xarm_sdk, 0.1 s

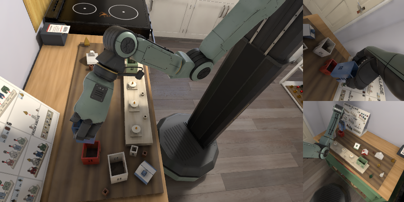R 739 21 207, 39 -23 -89, 51 86 0, 52, tips 20 20 149, 31 90 150, 9 90 150, -13 51 67. Base. Camera 765 324 695, -41 -47 -78, -86 49 15
arm.set_servo_cartesian([739.3, 20.6, 207.2, 179.9, 27.1, 149.2])
arm.set_gripper_position(381)
arm.move_thumb(20.1, 19.6, 148.6)
arm.move_index(31.0, 90.2, 150.2)
arm.move_middle(8.6, 90.4, 149.7)
arm.move_ring(-13.4, 51.3, 67.1)
base.move(0.0, 0.0, 0.0)

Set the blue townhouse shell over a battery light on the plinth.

arm.set_servo_cartesian([709.9, -1.5, 206.9, 179.9, 26.8, 140.7])
arm.set_gripper_position(270)
arm.move_thumb(19.9, 29.2, 147.5)
arm.move_index(30.2, 84.8, 149.1)
arm.move_middle(8.4, 85.4, 148.6)
arm.move_ring(-13.4, 50.5, 67.6)
